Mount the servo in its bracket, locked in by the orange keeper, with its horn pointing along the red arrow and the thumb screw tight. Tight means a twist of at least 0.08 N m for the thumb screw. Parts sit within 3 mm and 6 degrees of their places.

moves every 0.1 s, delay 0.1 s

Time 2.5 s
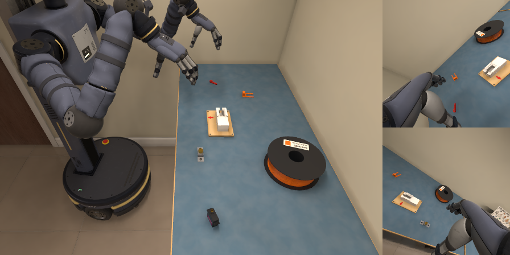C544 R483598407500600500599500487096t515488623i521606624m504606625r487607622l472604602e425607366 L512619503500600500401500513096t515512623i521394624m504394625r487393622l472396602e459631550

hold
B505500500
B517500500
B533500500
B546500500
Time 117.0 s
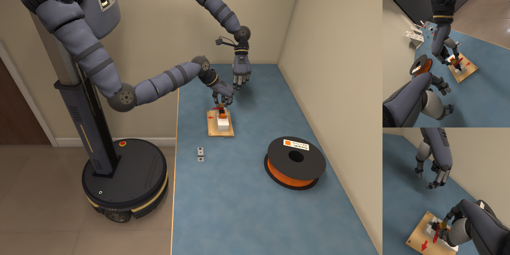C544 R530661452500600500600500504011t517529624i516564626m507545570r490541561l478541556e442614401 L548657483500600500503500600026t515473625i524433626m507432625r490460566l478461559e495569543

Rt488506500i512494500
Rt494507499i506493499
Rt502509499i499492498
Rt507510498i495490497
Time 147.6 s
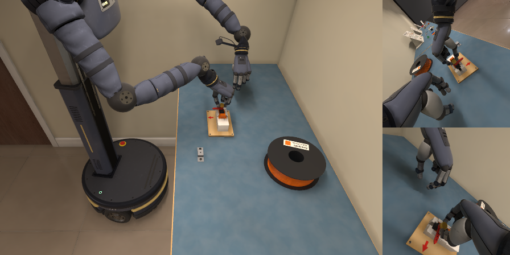C544 R530662452500600500600500504005t515532624i516560625m507544563r490542556l478542551e442614401 L548657483500600500503500600026t515473625i524433626m507432625r490460566l478461559e495569543

hold
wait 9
R500499500500503500500
R500499500500509500500
R499499500500514500500
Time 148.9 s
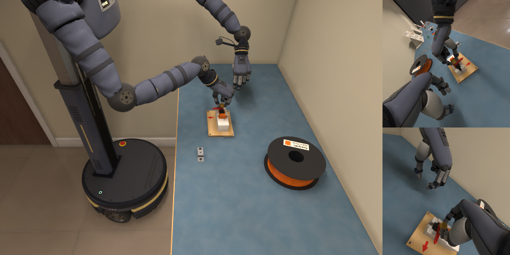C544 R530661452500600500600500501005t515532624i516560625m507544563r490542556l478542551e442615402 L548657483500600500503500600026t515473625i524433626m507432625r490460566l478461559e495569543

R499500501500516500500t502509498i502490497m500501500r500501500
R499500500499516500500t502508498i501491497
R500499500499515500500t503509498
R500499500500515500500t503510497i501490497
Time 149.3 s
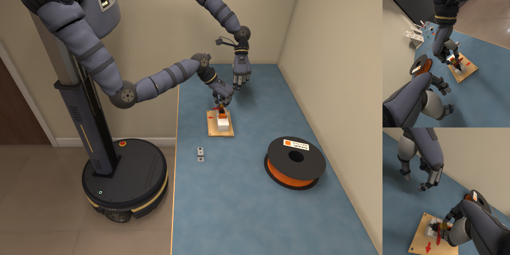C544 R530661452500600500597500478006t513531624i516559625m507545563r490543556l478542551e441616408 L548657483500600500503500600026t515473625i524433626m507432625r490460566l478461559e495569543

R500500500500516500500t505511497
R499500500500516500500t505512496i502489496
R499500500500513500500t506512497
R500500500500495500500
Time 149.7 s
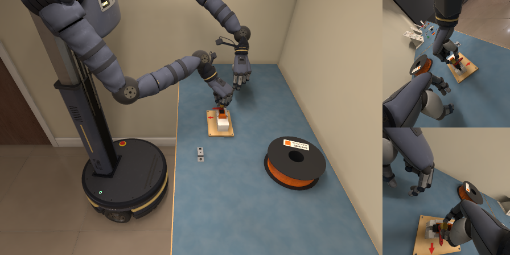C544 R530661452500600501590500456005t512532623i516559625m507545563r490543556l478542551e441617415 L548657483500600500503500600026t515473625i524433626m507432625r490460566l478461559e495569543

hold
hold
hold
hold
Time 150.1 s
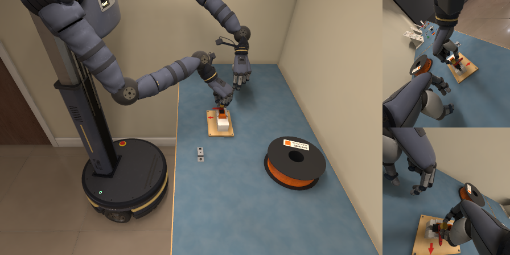C544 R530662452500600501593500463005t513532624i516559625m507545563r490543556l478542551e441617414 L548657483500600500503500600026t515473625i524433626m507432625r490460566l478461559e495569543

Rt503507498i500494498
Rt500501500i500499500
Rt500499500i500501500
Rt500497500i500502500
Rt501497500i500503500
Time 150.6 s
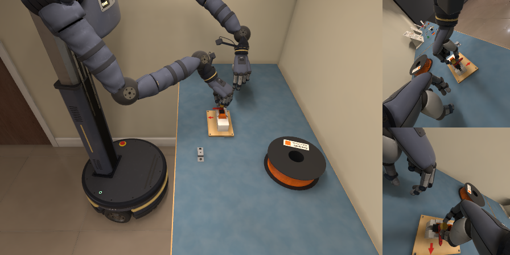C544 R530661452500600501593500463008t512530624i516561625m507545563r490543556l478542551e441617414 L548657483500600500503500600026t515473625i524433626m507432625r490460566l478461559e495569543

hold
hold
Rt501500500i500502500m500499504r500498502l500499502
Rt501500500i499502500m500498507r500499504l500499503
Rt501500500i499502500m500498507r500499503
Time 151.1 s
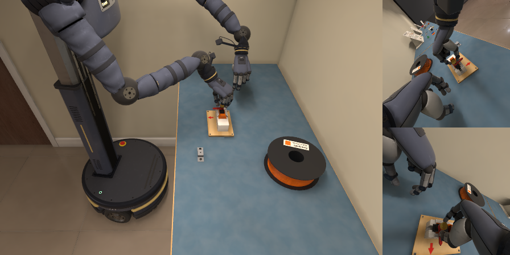C544 R530661452500600501593500462011t513528624i516564625m507545564r490542557l478541552e441617414 L548657483500600500503500600026t515473625i524433626m507432625r490460566l478461559e495569543

Rt501499500m500500505r500499506l501497504
Rm499501505l501498503
Rm500500502r500499504l501499503
Rm500500502r500500502
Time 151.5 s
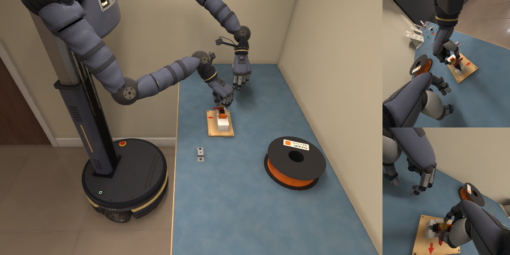C544 R530661452500600501593500462012t514528624i515566625m507543572r490540563l479538556e441617414 L548657483500600500503500600026t515473625i524433626m507432625r490460566l478461559e495569543

Rm500500501r500500502l500500502
hold
Rm500500501
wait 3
R500500500500499500500
R500500500500498500500
hold
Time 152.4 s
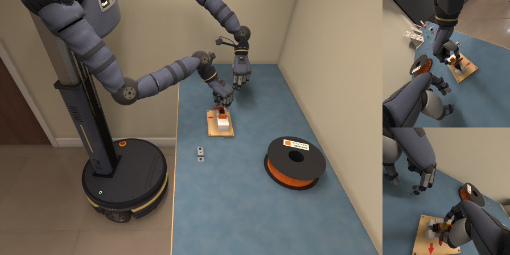C544 R530662452500600501593500463012t514527624i515566625m507543574r490540566l479539559e441617413 L548657483500600500503500600026t515473625i524433626m507432625r490460566l478461559e495569543

R499500500
hold
hold
hold
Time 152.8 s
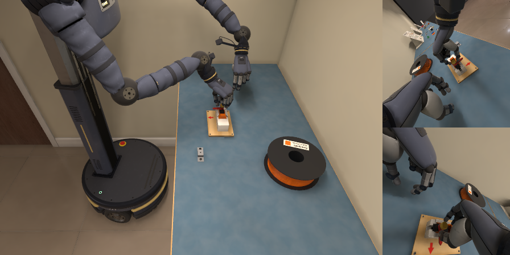C544 R530662452500600501593500464012t514527624i515566625m507543574r490540566l479539559e441617413 L548657483500600500503500600026t515473625i524433626m507432625r490460566l478461559e495569543

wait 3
Rt500504500i500495500
hold
Ri500495500
Rt501503500i501494500
Ri500499500
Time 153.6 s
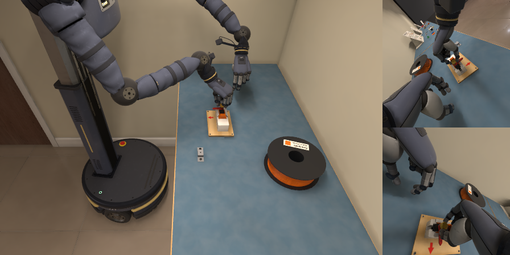C544 R530662452500600501593500464007t515531624i515562626m507543574r490540566l479539559e441617413 L548657483500600500503500600026t515473625i524433626m507432625r490460566l478461559e495569543

Rt501502500i501496499
Rt501506498i501492497m500500498r500500498l500501499
Rt501511496i502487495m500500497r500500497l501500497
Ri502487495m500500497l501501497
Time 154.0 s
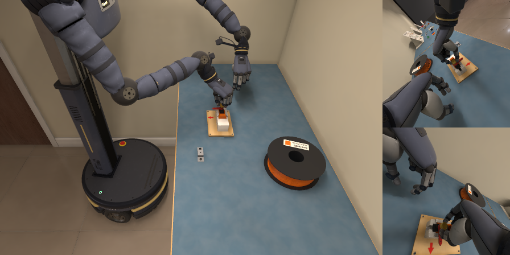C544 R530662452500600501593500464005t515531624i516560625m507543573r490540565l479539558e441617413 L548657483500600500503500600026t515473625i524433626m507432625r490460566l478461559e495569543

Rt501512497i502487496m500500497r500500497
Rm500500497r500500497l500500498
Rm500500497l500500498
Rm500500497r500500497l500500498
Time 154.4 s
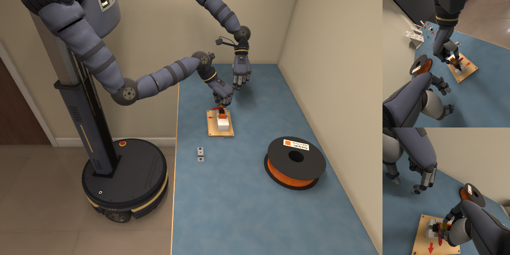C544 R530662452500600501593500464005t515531624i516559625m507544569r490540561l479539555e441617413 L548657483500600500503500600026t515473625i524433626m507432625r490460566l478461559e495569543

hold
Rm500500497r500501497l500501498
hold
Rm500500497l500501498
Rm500501498r499501499l500501499
hold
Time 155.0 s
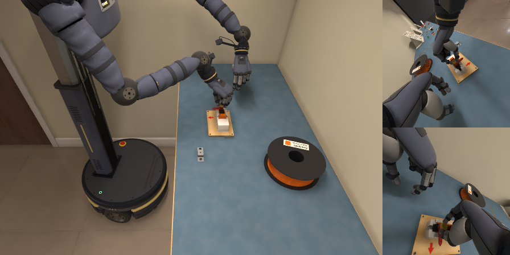C544 R530662452500600501593500464005t515531624i516559625m507544564r491541557l479541552e441617413 L548657483500600500503500600026t515473625i524433626m507432625r490460566l478461559e495569543

hold
Rm500501499r500501499
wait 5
Rt501507498i501493498
Rt500501500i500499500
Rt500499500i500501500
Rt500497500i500502500
Rt500496500i500503500
Ri499503500
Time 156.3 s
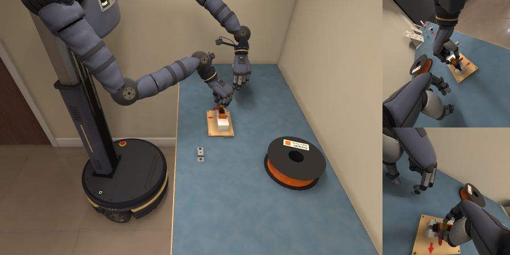C544 R530662452500600501593500464010t514529624i516561626m507546563r490542556l478541551e441617413 L548657483500600500503500600026t515473625i524433626m507432625r490460566l478461559e495569543

Rt500499500
Ri499503500m500500501r500500501l500500501
Ri500502500m500498504r500500503
Rm500497506r500499503l500498505
Rm499499504r500498507l500499503
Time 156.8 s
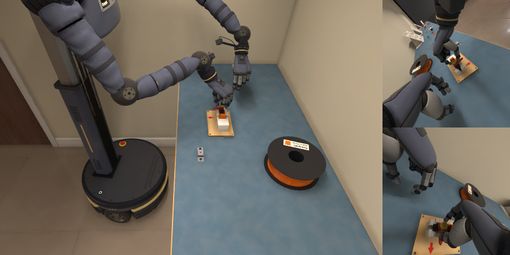C544 R530662452500600501593500464013t514527624i515565626m507545564r490542558l478541552e441617413 L548657483500600500503500600026t515473625i524433626m507432625r490460566l478461559e495569543

Rt501500500m499500503r500499505
Rm500500502r500499504l501499503
Rm500500502r500500502
Rm500500502r500500502l501499504
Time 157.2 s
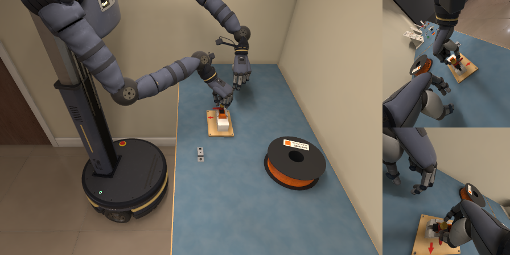C544 R530662452500600501593500464012t515527624i515566626m506543569r490540564l478540556e441617413 L548657483500600500503500600026t515473625i524433626m507432625r490460566l478461559e495569543

Rm500500502l500500502
Rm500500502
Rm500500502
Rm500500502
Rm500500502
Rm500501502
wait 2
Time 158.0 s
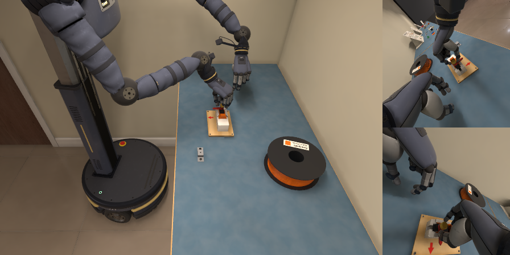C544 R530662452500600501593500464012t515527624i515566626m507543574r490540566l479539559e441617413 L548657483500600500503500600026t515473625i524433626m507432625r490460566l478461559e495569543

hold
R500500500500499500500
hold
R500500500500499500500
hold
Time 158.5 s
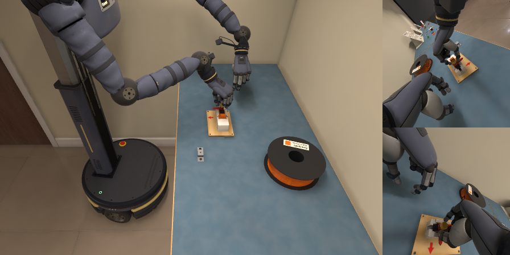C544 R530662452500600501594500465013t515527624i515566626m507544574r490540566l479539559e441617413 L548657483500600500503500600026t515473625i524433626m507432625r490460566l478461559e495569543

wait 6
Rt500505500i501493499
hold
hold
Rt500499500i499500500
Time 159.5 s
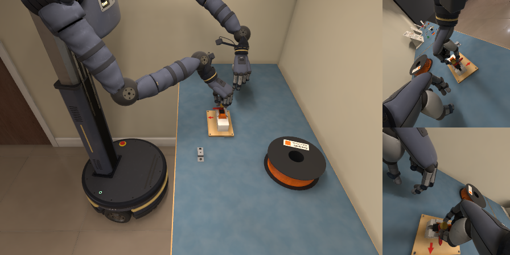C544 R530662452500600501594500465007t515530624i516561625m507544574r490540566l479539559e441617413 L548657483500600500503500600026t515473625i524433626m507432625r490460566l478461559e495569543

Rt500504499i500496499m500500499
Rt500509497i501491497m500500497r500500497l500500498
Rt501513496i502488496l501500497
Rm500500497r500500497
Ri502488496m500500497r500500497l501501497
Rm500500497r500500497
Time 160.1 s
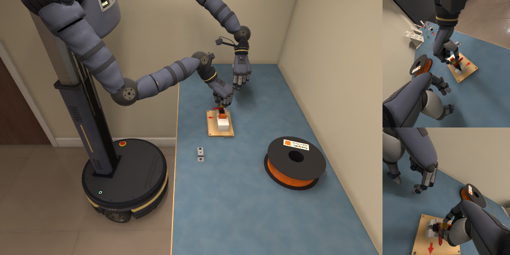C544 R530662452500600501594500465005t515532624i516560625m507544571r490540563l479539557e441617413 L548657483500600500503500600026t515473625i524433626m507432625r490460566l478461559e495569543

Rm500500497r500500497l500500498
Rm500500497r500500497l500500498
hold
Rm500500497r500501498l500501498
hold
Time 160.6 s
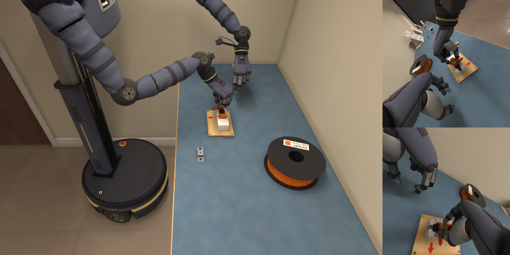C544 R530662452500600501594500465005t515532624i516560625m507544567r490540558l479540553e441617413 L548657483500600500503500600026t515473625i524433626m507432625r490460566l478461559e495569543

Rm500500497r500501498
hold
Rm500501498r499501499l500501499
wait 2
Rr500501499
hold
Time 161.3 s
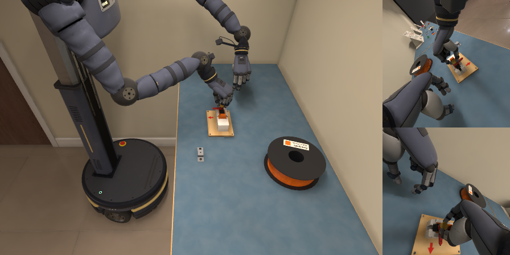C544 R530662452500600501594500465005t515532624i516560625m507545563r490542556l478541551e441617413 L548657483500600500503500600026t515473625i524433626m507432625r490460566l478461559e495569543

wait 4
R500499500500501500500
R500499500500504500500
R500499500500507500500
R499500500500509500500
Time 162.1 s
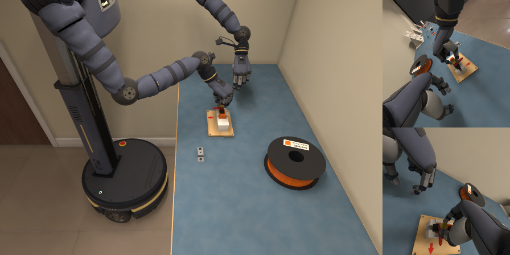C544 R530662452500600501592500462005t515532624i516560625m507545563r490543556l478541551e441617413 L548657483500600500503500600026t515473625i524433626m507432625r490460566l478461559e495569543

R499500500500509500500
R499500500500508500500
R500499500500508500500
R499499500500509500500
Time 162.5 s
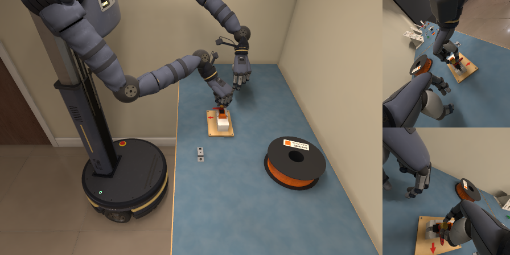C544 R530662452501600501587500450005t513532624i516560625m507545563r490543556l478541551e441618417 L548657483500600500503500600026t515473625i524433626m507432625r490460566l478461559e495569543

R500499500500509500500
R499500500500507500500t505511497
R500500500499505500500
R499500500499504500500
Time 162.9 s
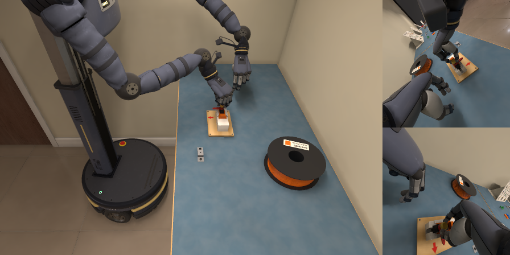C544 R530662452501600501581500441005t513532624i516560625m507545563r490543556l478541551e442617421 L548657483500600500503500600026t515473625i524433626m507432625r490460566l478461559e495569543

R499499500500503500500
R499499500500503500500
R500499500500503500500
R500499500500503500500
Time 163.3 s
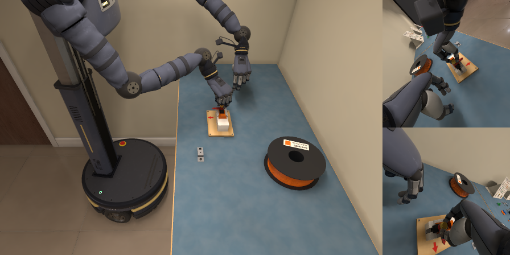C544 R530662452501600500578500437005t513532624i516560625m507545563r490543556l478541551e442617422 L548657483500600500503500600026t515473625i524433626m507432625r490460566l478461559e495569543

R500499500500503500500
R500499500500503500500
hold
R499499500500501500500t506512497i502489497
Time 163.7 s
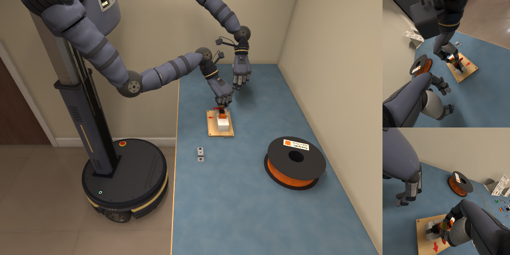C544 R530662452501600500575500434005t513532624i516559625m507545563r490543556l478541551e443617424 L548657483500600500503500600026t515473625i524433626m507432625r490460566l478461559e495569543

hold
hold
R500500501
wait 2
R500500500t503507498i500494498
Rt500501500i500499500
Rt500499500i500501500
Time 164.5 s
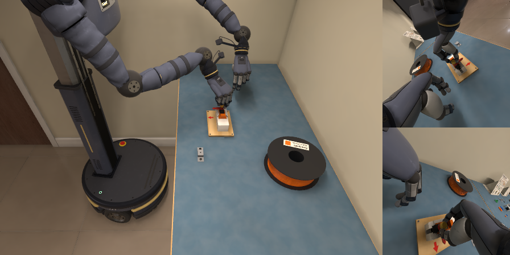C544 R530662452501600500575500434005t514532624i517560625m507545563r490543556l478541551e443617424 L548657483500600500503500600026t515473625i524433626m507432625r490460566l478461559e495569543

Rt500497500i500503500
Rt501496500i500504500
hold
Rt501499500i500503500m500499503r500499502l500499501
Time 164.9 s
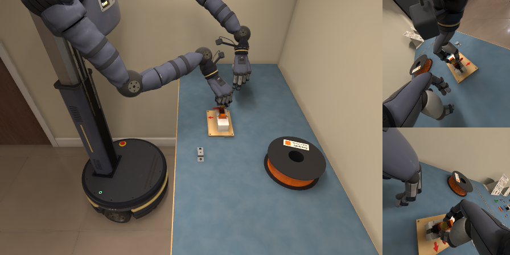C544 R530662452501600500575500434011t514528624i517564626m507545563r490543556l478541551e443617424 L548657483500600500503500600026t515473625i524433626m507432625r490460566l478461559e495569543

Ri499502500m500499506r500499503l500499503
Rr500498507l501497504
Rm499500506r500499506l501499505
Rt501500500m499500502
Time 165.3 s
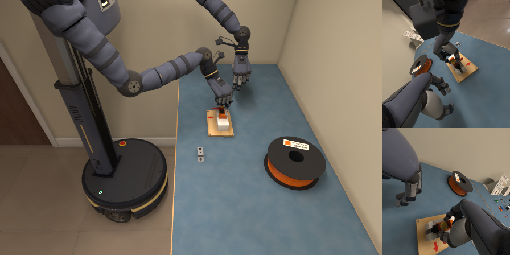C544 R530662452501600500575500434012t514528624i516566626m507544568r490540561l479539555e443617424 L548657483500600500503500600026t515473625i524433626m507432625r490460566l478461559e495569543

Rm500500502r500500503l500500502
Rm500500502l500500502
Rr500500502
Rm500500502l500500502
Rm500500502r500500501
Rm500500502
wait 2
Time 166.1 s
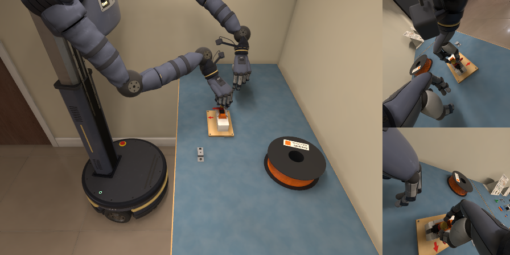C544 R530662452501600500575500434012t515528624i516566626m506544574r490540566l479539559e443617424 L548657483500600500503500600026t515473625i524433626m507432625r490460566l478461559e495569543

R500500500500494500500
R500500500500482500500
R499500500500473500500
R499500499500470500500
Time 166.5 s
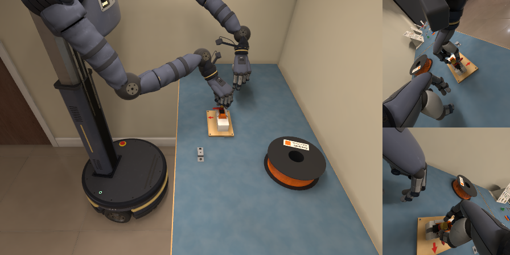C544 R530662452500600500585500448012t515528624i516566626m506544574r490540566l479539560e442617421 L548657483500600500503500600026t515473625i524433626m507432625r490460566l478461559e495569543

R500500499500470500500
R500500500501469500500
R500499501501470500500
R500499500501473500500
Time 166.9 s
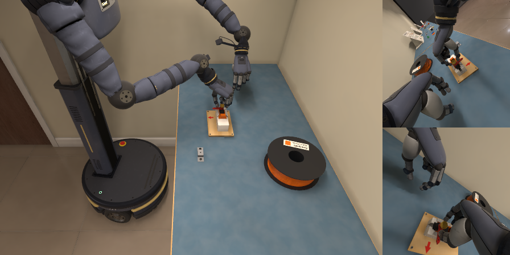C544 R530662452500600500600500491012t515528624i516566626m506544574r490540566l479539560e440617408 L548657483500600500503500600026t515473625i524433626m507432625r490460566l478461559e495569543

R500499500501475500500
R500500500500475500500
R500500499500477500500
R500500499501479500500
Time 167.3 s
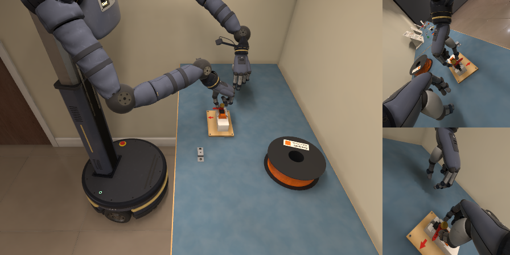C544 R530662452500600500596500528012t515528624i516566626m506544574r490540566l479539560e441614398 L548657483500600500503500600026t515473625i524433626m507432625r490460566l478461559e495569543

R501499500501480500500
R501499500500480500500
R500500499500480500500
R500500499501481500500
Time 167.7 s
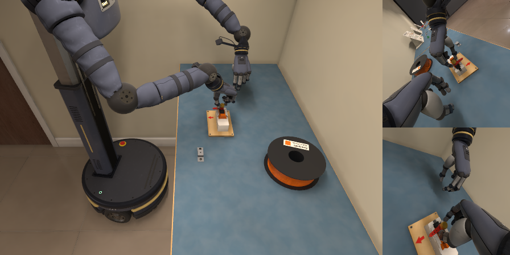C544 R530662452500600500583500556012t515528624i516566626m506544574r490540566l479539560e445609393 L548657483500600500503500600026t515473625i524433626m507432625r490460566l478461559e495569543

R500500500501481500500
R499500500500480500500
R500500500500480500500
R500500500500478501500
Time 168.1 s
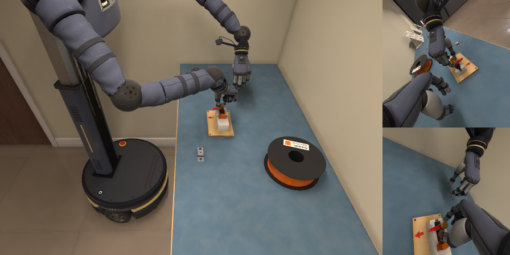C544 R530662452500600500563500577012t515528624i516566626m506544574r490540566l479539560e449604390 L548657483500600500503500600026t515473625i524433626m507432625r490460566l478461559e495569543

R500500500500475501500
R500499500500472500500
R500499501500476500500
R500499500500487500500
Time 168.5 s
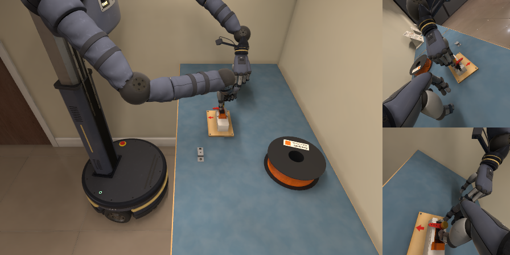C544 R530662452499600500530500595012t515528624i516566626m506544574r490540566l479539560e456600393 L548657483500600500503500600026t515473625i524433626m507432625r490460566l478461559e495569543

R500500500
hold
hold
hold
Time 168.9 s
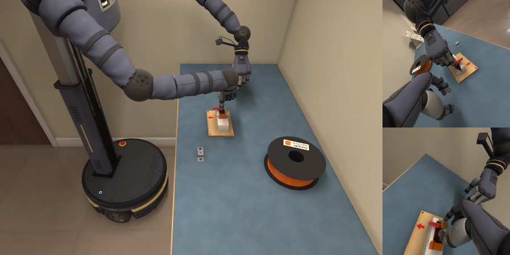C544 R530662452499600500524500597012t515528624i516566626m506544574r490540566l479539560e458599395 L548657483500600500503500600026t515473625i524433626m507432625r490460566l478461559e495569543

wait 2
Rt500504500i500494499
hold
Rt500504500i500495500
Rt500503500i500501500
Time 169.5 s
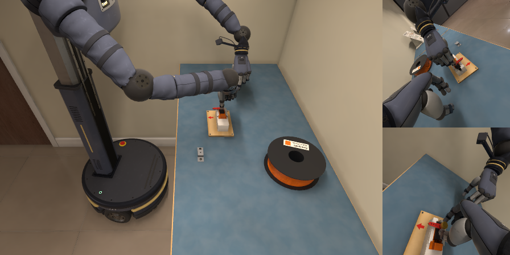C544 R530662452499600500524500597007t515531624i516562625m506544574r490540566l479539560e458599395 L548657483500600500503500600026t515473625i524433626m507432625r490460566l478461559e495569543

Rt500503500
Rt500501500i500496499
Rt500506498i501491498m500500498r500500498l500500499
Rt501510496i502486496m500500497r500500497l501500497
Rt501511496i502487496m500500497
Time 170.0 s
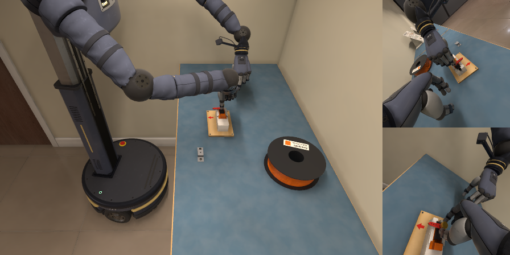C544 R530662452499600500524500597005t515533624i516562625m506544574r490540566l479539559e458599395 L548657483500600500503500600026t515473625i524433626m507432625r490460566l478461559e495569543

Ri502487496m500500497r500500497l501501497
Rt501511497m500500497r500500497
Rm500500497l500500498
Rm500500497r500500497l500500498
